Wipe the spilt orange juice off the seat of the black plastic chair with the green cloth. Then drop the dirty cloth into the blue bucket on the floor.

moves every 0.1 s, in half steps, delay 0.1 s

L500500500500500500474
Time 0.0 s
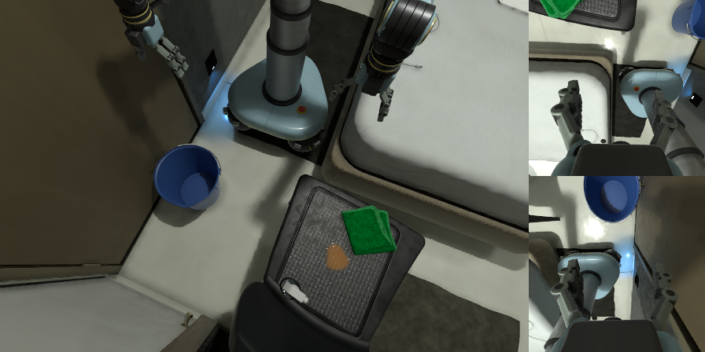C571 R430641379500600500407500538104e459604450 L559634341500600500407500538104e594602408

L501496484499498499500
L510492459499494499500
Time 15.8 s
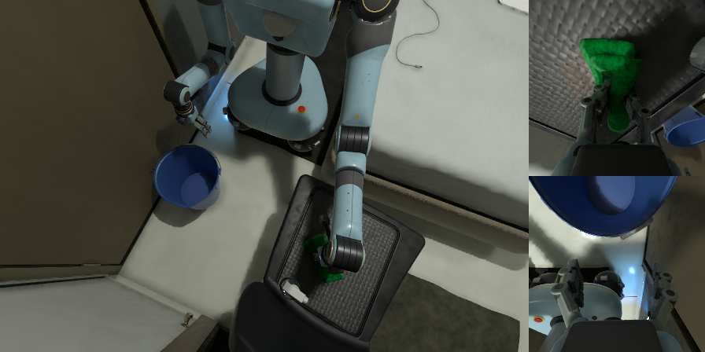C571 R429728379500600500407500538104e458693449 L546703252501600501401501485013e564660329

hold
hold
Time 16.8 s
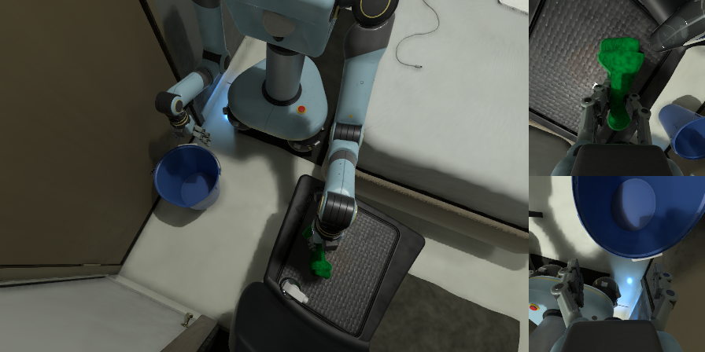C571 R431726362512599493401512511104e454694438 L539687260500596471400500499013e564671339

R509476422483464486500 L425506530500558506500
R512472425482464487500 L424514523503560508500
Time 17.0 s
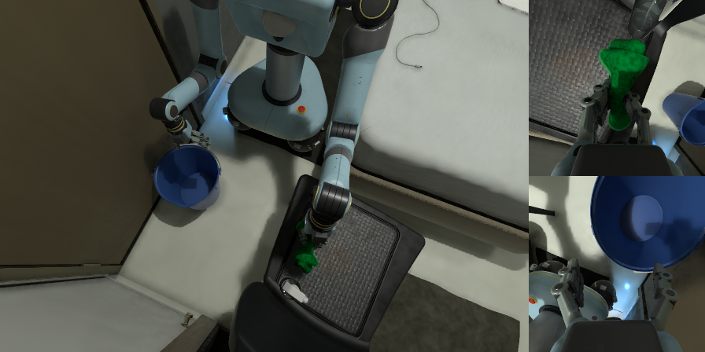C571 R432724354518598490402518498104e451693431 L532686263493595471402498518012e562674342

R511468426482464487500 L427514520503560508500
R511462426480464489500 L425514519504560510500
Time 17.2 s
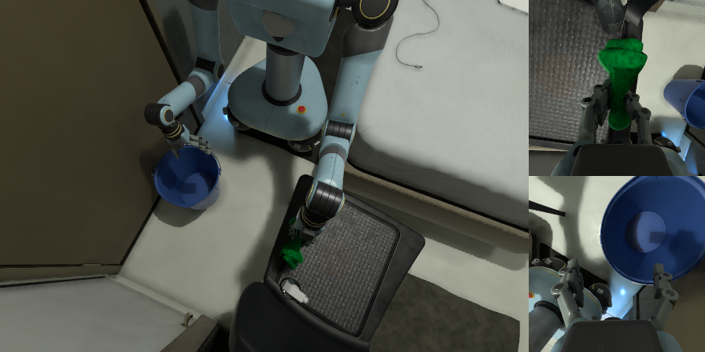C571 R433721346524596487404522484104e449692425 L524688265485595474407496538012e559674343

R509460428480464489500 L424516520503560511500
R511454429480466489500 L424514520502560513500
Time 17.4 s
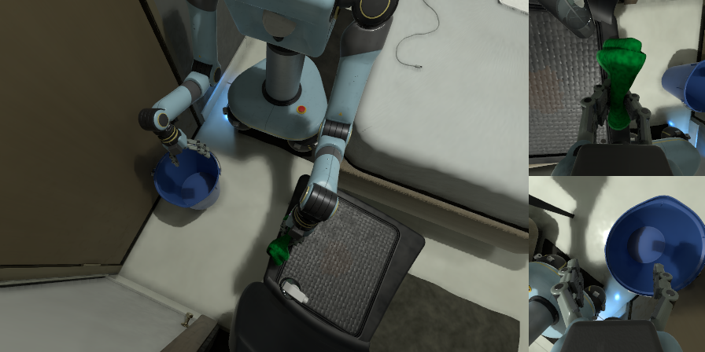C571 R434717339529594484407524471104e446690419 L517690267478595480417492555012e556674344

R512450431479466490500 L424512520500558514500
R512444433477466489500 L421508523499558516500
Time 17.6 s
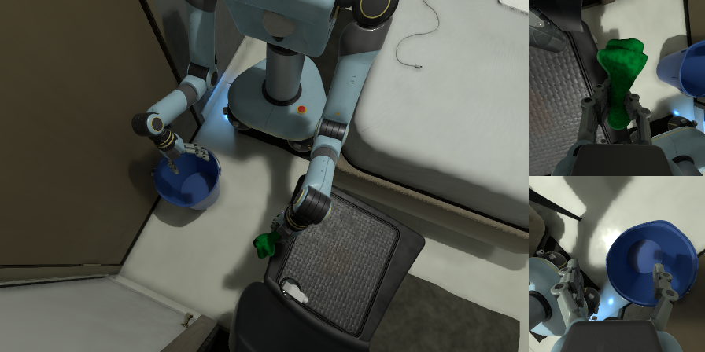C571 R435712331535592482413525458104e444688413 L509691269470594485430489571012e553674344

R511444435477466489500 L421506526497558517500
R511440438476468490500 L420504530496556518500
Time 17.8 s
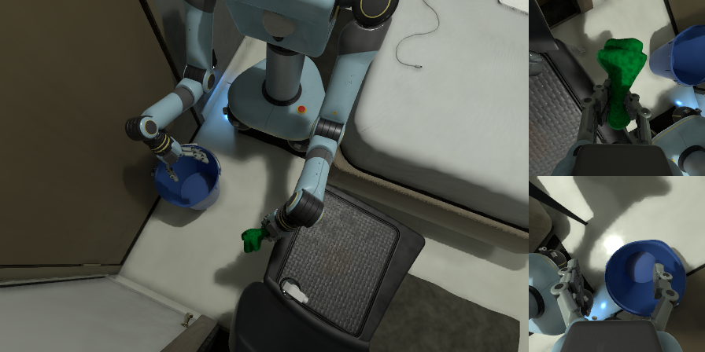C571 R437707325541589479420524446104e442685407 L501692272463593492446486583012e550673344

R512438439476468490500 L420504533496556521500
R514434440474470492500 L420502536495556523500
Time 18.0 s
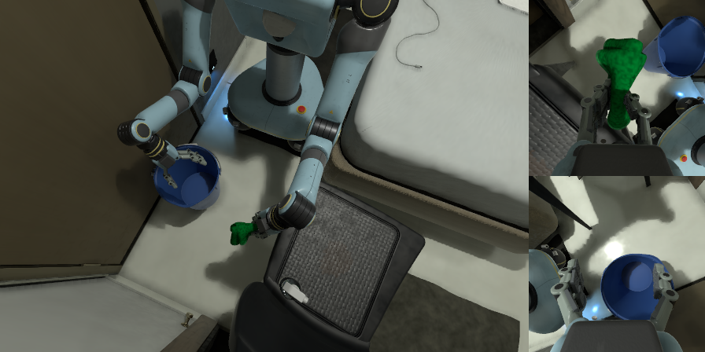C571 R438701318546586477427522435104e440682402 L493693275456590498464484592012e547672344

R514434443474470492500 L421498537492554526500
R514434449474470492500 L424494537490552527500
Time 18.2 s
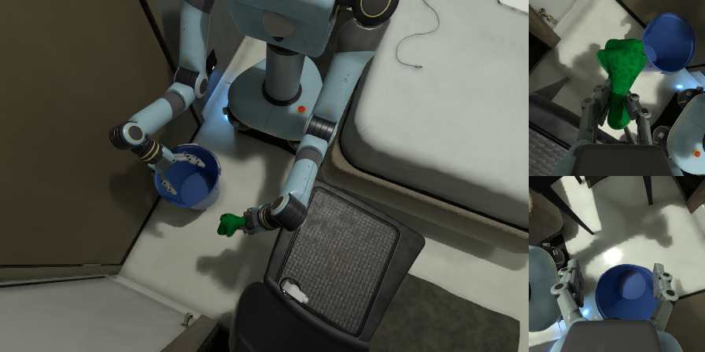C571 R439695312551582476435518426104e438678396 L485693278450586506483484597012e544671344

R512432450474470492500 L424490537490552527500
R512430453474472492500 L424490537489552528500
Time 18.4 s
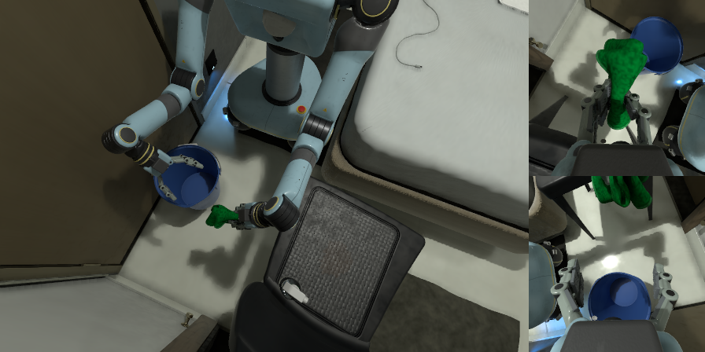C571 R441688307556579475445513418104e436674391 L477693282444582512502487599012e541670345

R512428456476474493500 L427488540486550528500
R511440466479478493500 L441490537489540526500
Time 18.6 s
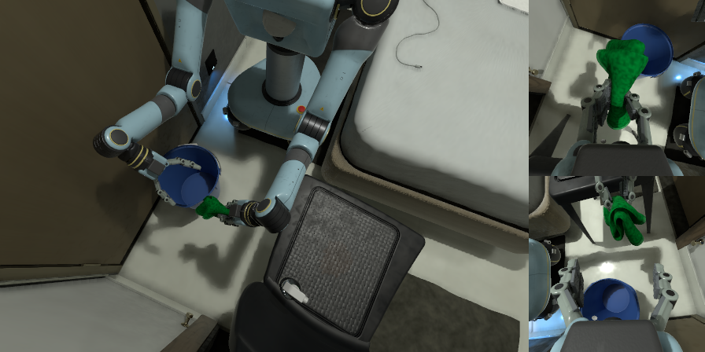C571 R442681302561575474453507412104e435670387 L470692286439577520520491598012e537669344

R508454477484484496500 L456488527492528520500
R504476490490492499500 L477492514494516511500
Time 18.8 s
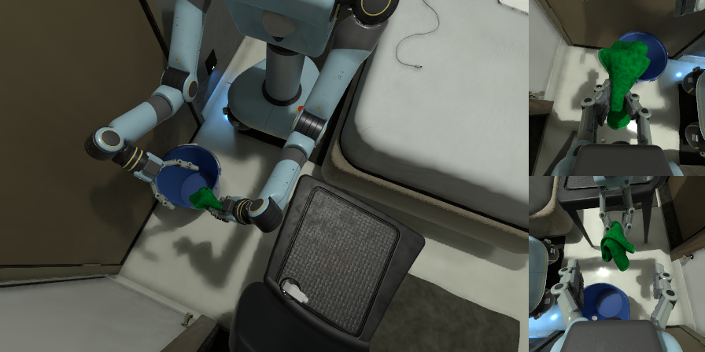C571 R443675299565572474460502408104e433665383 L464691289436572525533497594012e535668345

L492494506
hold
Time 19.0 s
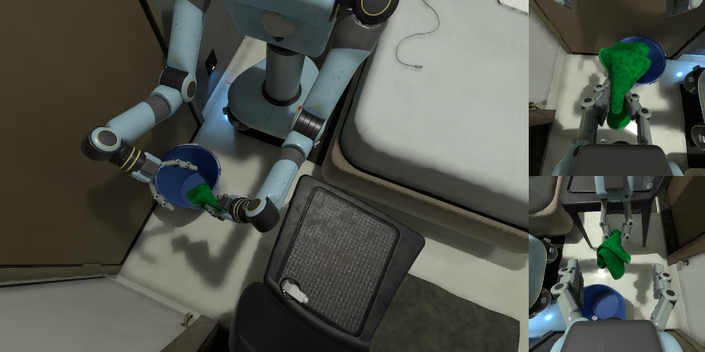C571 R443673298565571473463499407104e433664382 L462690291434571526537500593012e534667345

R500500500
hold
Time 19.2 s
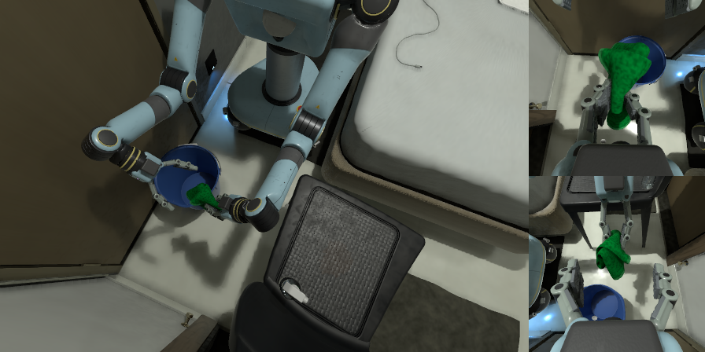C571 R443673298565571473462499407104e433664382 L462690291434571526537500593012e533667345

hold
hold
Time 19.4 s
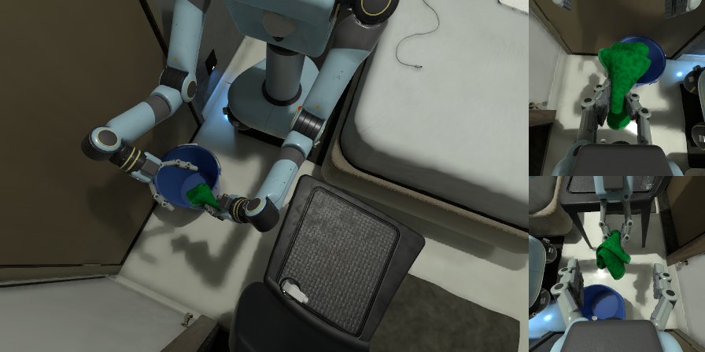C571 R443673298565571473462499407104e433664382 L462690291434571526537500593012e533667345

hold
R520518503
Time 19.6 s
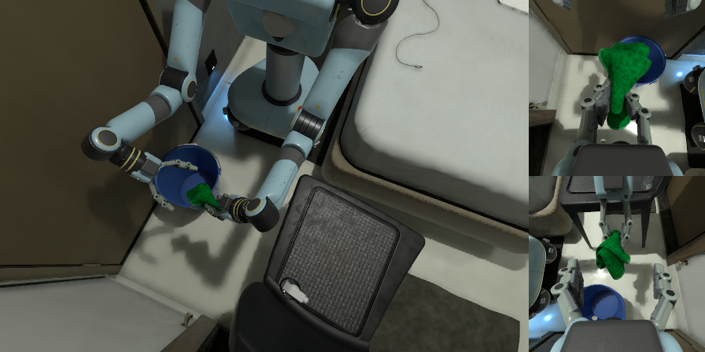C571 R443673298565571473462499407104e433664382 L462690291434571526537500593012e533667345

R540536505 L501498501499504501500
R551546502
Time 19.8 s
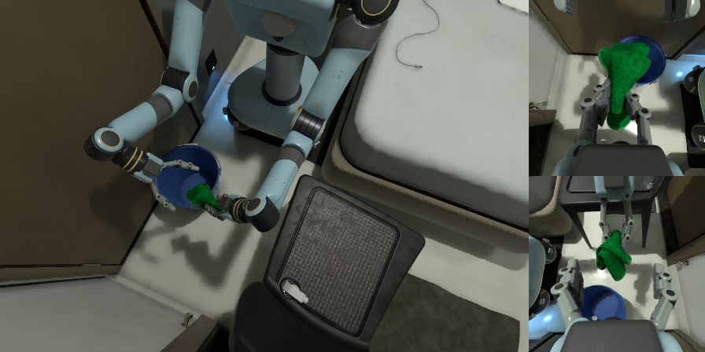C571 R445676298565571473462499407104e434664382 L462690291434571526537500593012e533667345

R545540500
R537530497
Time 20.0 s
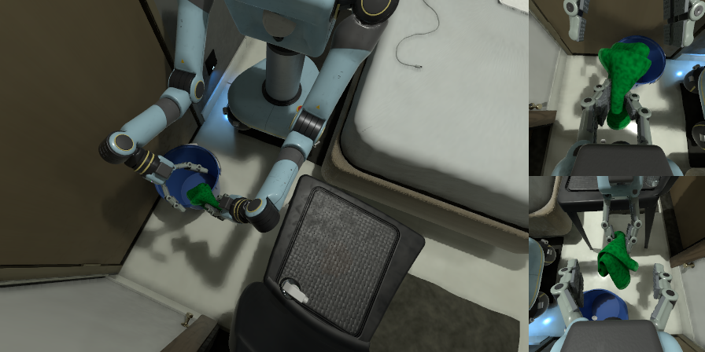C571 R450680298565571473462499407104e438668383 L462690291434571527538500593012e534667345

R524522498
R511510497
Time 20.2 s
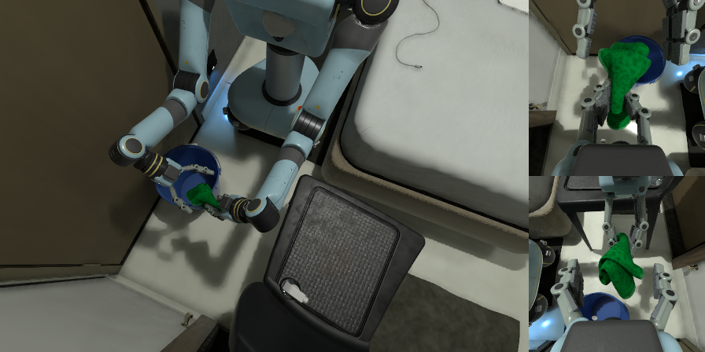C571 R454683298565571473462499407104e441669384 L462690291434571527538500593012e534667345

hold
hold
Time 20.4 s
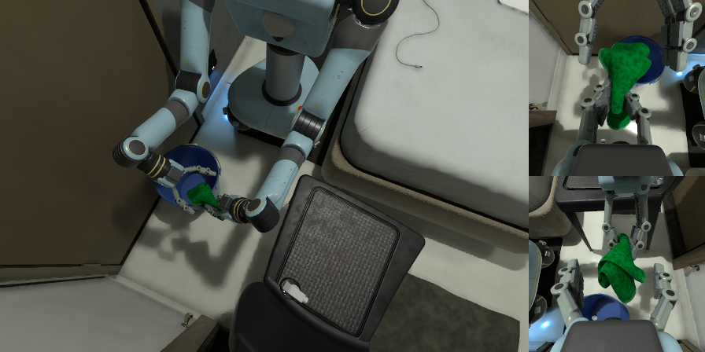C571 R455684298565571473462499407104e443670384 L462690291434571527538500593012e534667345

hold
hold
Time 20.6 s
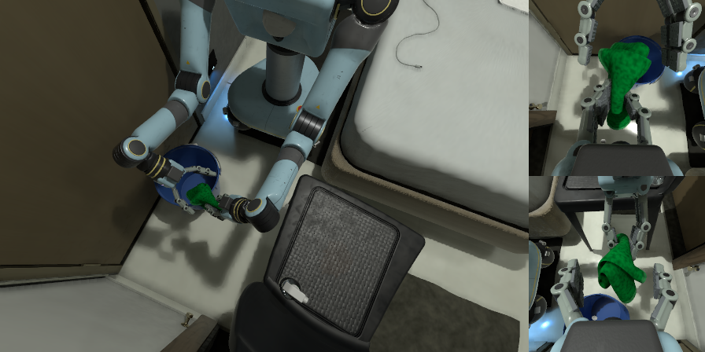C571 R455684298565571473462499407104e443669384 L462690291434571527538500593012e534667345

hold
hold
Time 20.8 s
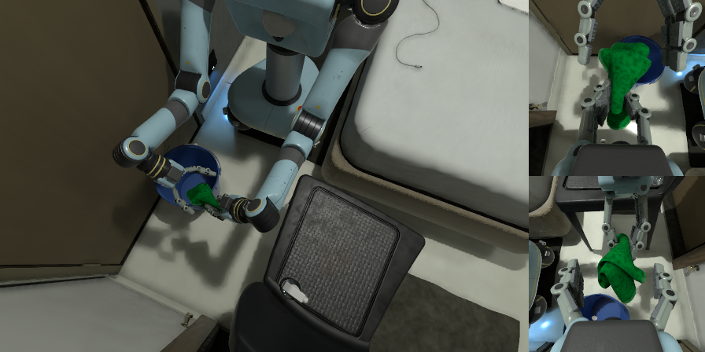C571 R455684298565571473462499407104e443669384 L462690291434571527538500593012e534667345

hold
hold
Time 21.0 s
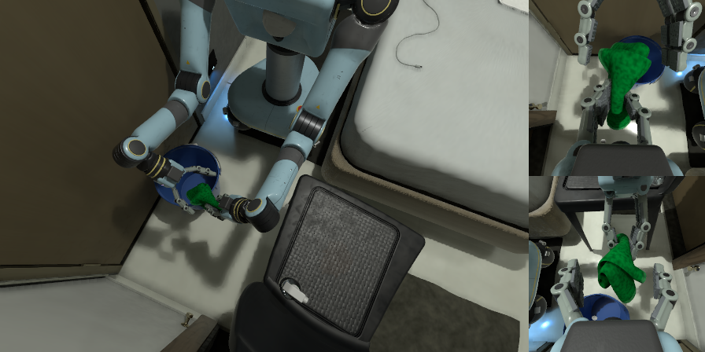C571 R455684298565571473462499407104e443669384 L462690291434571527538500593012e534667345

R501498501500500500460
R501500501500500500460
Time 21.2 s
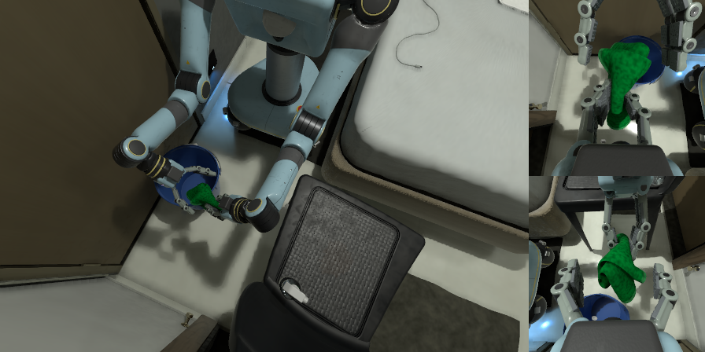C571 R455684298565571473462499407104e443669384 L462690291434571527538500593012e534667345

R503502503500500500460
R503502500500500500460
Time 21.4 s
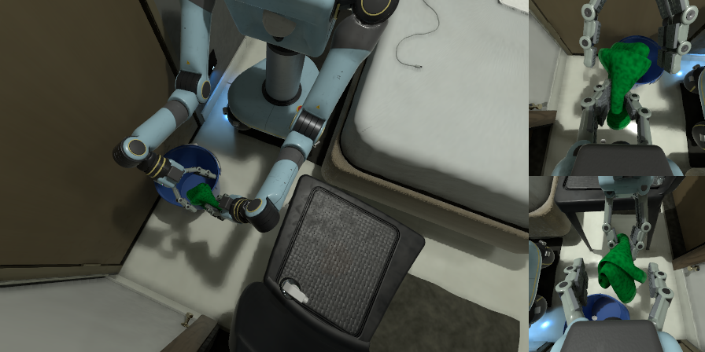C571 R455684298565571473462499407087e443669384 L462690291434571527538500593012e534667345

R503500500500500500460
R501500499500500500460
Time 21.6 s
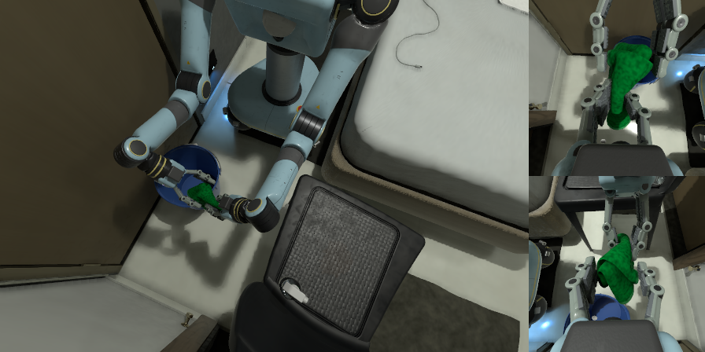C571 R455685298565571473462500407058e443670385 L462690291434571527538500593012e534667345

R503502500500500500490
R503502500500500500490
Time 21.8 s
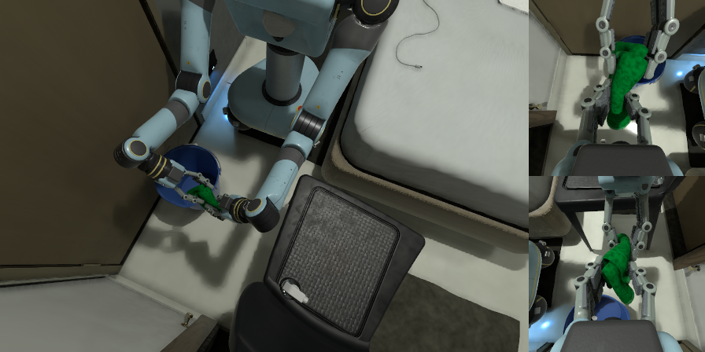C571 R455685298565571473462500407030e443670384 L462690291434571527538500592012e534667345

R503500500500500500490
R501500501500500500490
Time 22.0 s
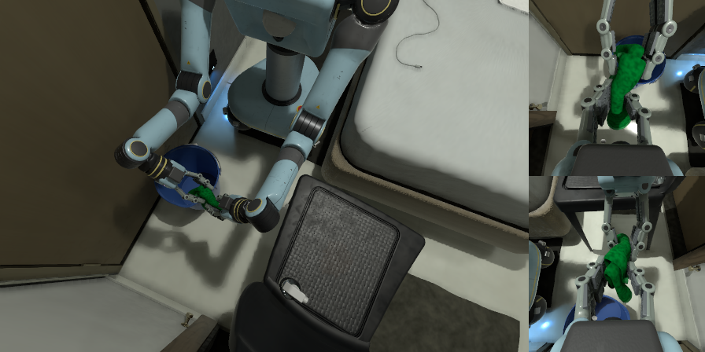C571 R455685298565571473462500407029e443670384 L462690291434571527538500592012e534667345

R501500501500500500490
R501500501500500500490 L500498500500500500500
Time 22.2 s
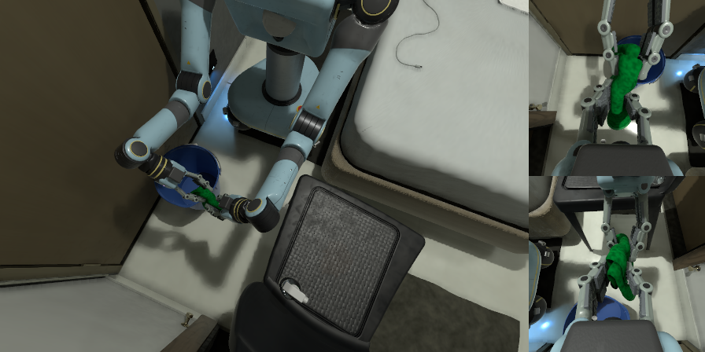C571 R455685298565571473462500407023e443670384 L462690291434571527538500592012e534667345

R500498500500500500490
R501498501500498500491
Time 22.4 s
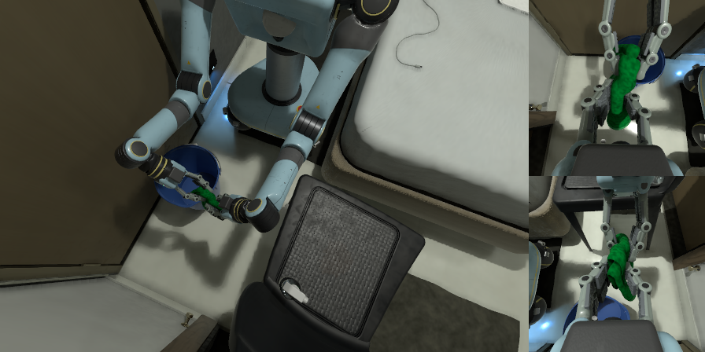C571 R455685297565571473462499408016e443670384 L462690291435571527539500592012e534667345

R500498503500498500492
R503500503500500500493
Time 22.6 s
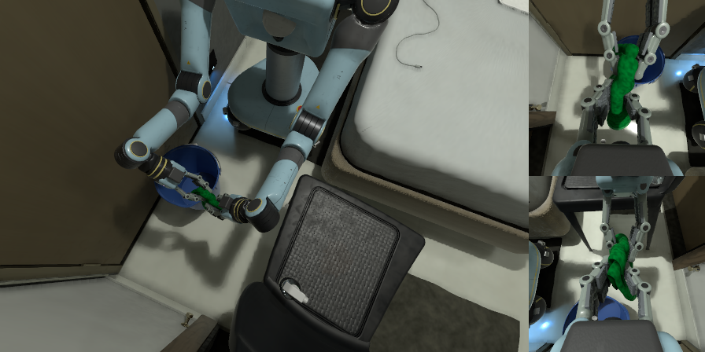C571 R455685297565571473462499407014e443670384 L462690291435570527539500592012e534667345

R501498504500500500493
R503498503501500499493
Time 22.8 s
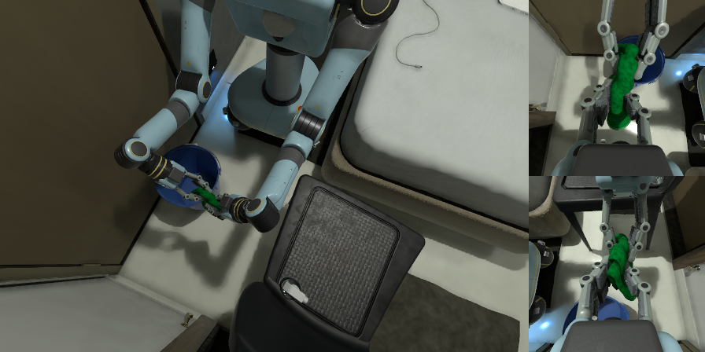C571 R455685297565571473462499408014e443670384 L462690291435570527539500592012e534667345

hold
hold
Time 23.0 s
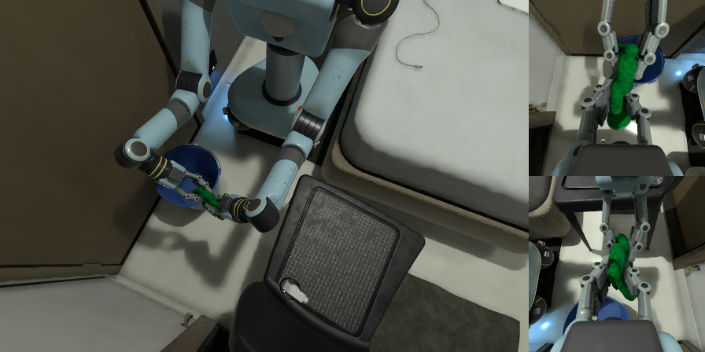C571 R455685297565571473462500408014e443670384 L462690291435570527539500592012e534667345

R501500504 L500498500500502500500
hold
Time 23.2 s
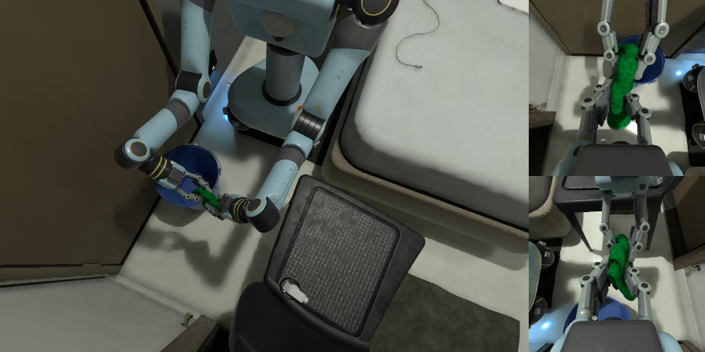C571 R455685297565571473462500408014e443669384 L462690291435570527539500592012e534667345

L500498500
hold
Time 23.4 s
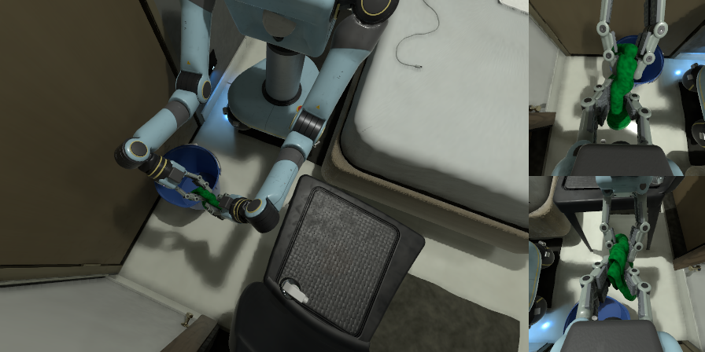C571 R455685297565571473462500408014e443670384 L462690291435570528540500592012e534667345

L500498500500498500540
L499498499500498500540
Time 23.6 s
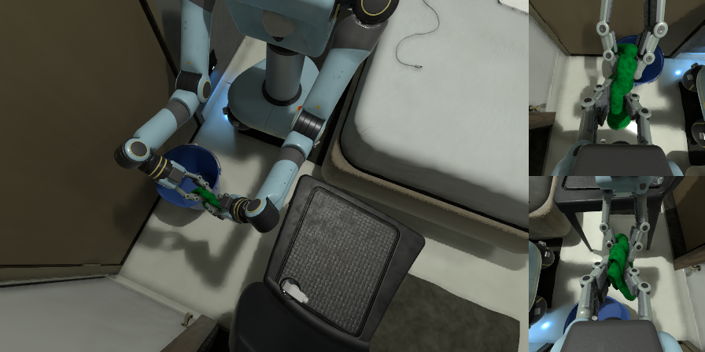C571 R455685297565571473462500408014e443670384 L462690291435571528540500592012e534667345

L499498499500498500540
L500498500500500500540
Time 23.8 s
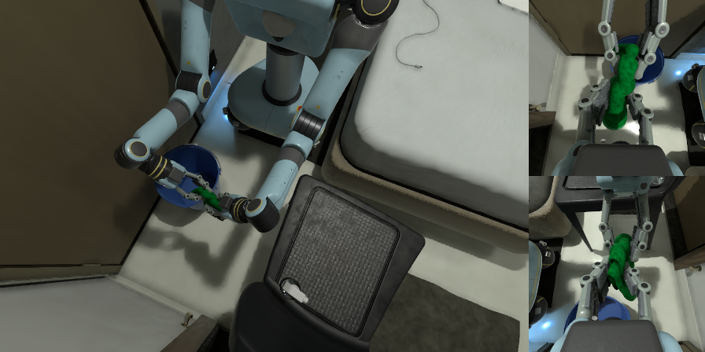C571 R455685298566571473462500407013e443670384 L462690291435571528539500592029e534667345

L500498503500500500540
R500498500497500500500 L500498500500500500540
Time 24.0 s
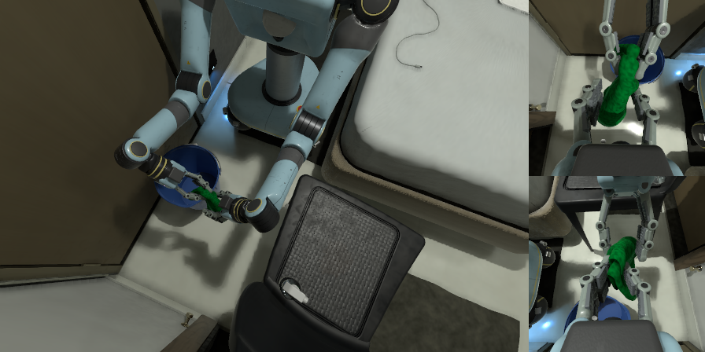C571 R455685298566571474462500407013e443670384 L462690291435571528539500592055e533667345

R500498500 L500500500500500500540
L500500500500500500527
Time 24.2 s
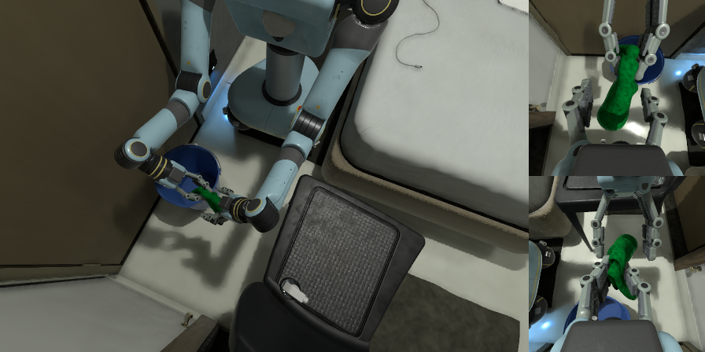C571 R455685298566570473462500407013e443670384 L462690291435571528539500592083e533667345

hold
hold
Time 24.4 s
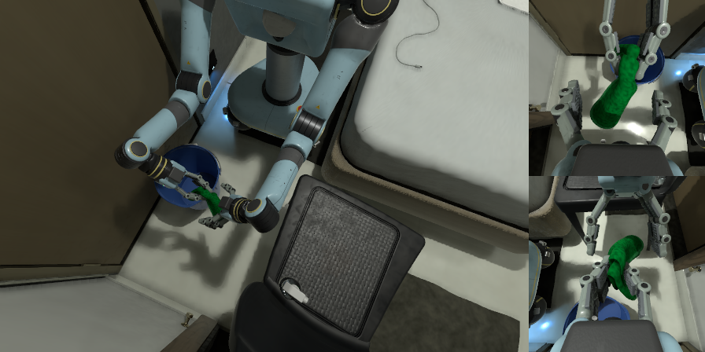C571 R455685298566570473462500407013e443670384 L462690291435571528539500592103e533667345

L501498501
hold
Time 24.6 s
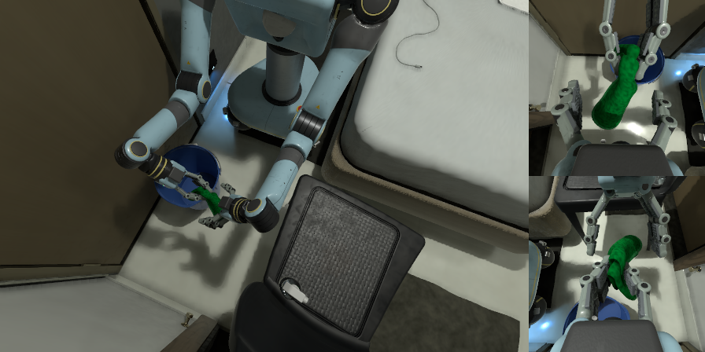C571 R455685298566570473462500407013e443670384 L462690291435571528539500592103e533667345

L503496500
L517480489500498500500
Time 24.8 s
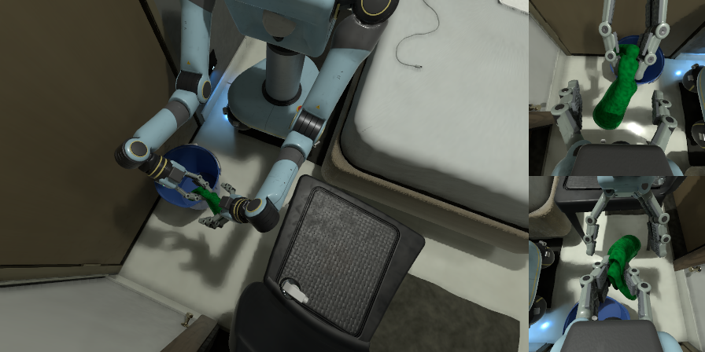C571 R455685298566570473462500407013e443670384 L462690291435571528539500592103e533667345

R499498501 L537458477500496500500
R482498510503504503500 L554442474
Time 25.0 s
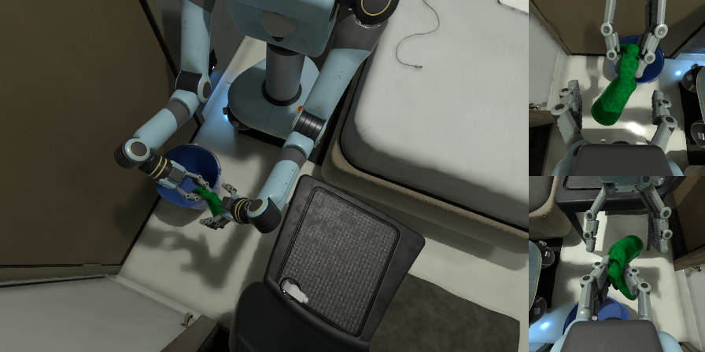C571 R455685298566570473462500407013e443670384 L464688290435571527538500592103e534667345

R456502524506508506500 L555440478
R435522543513518513500 L540458488
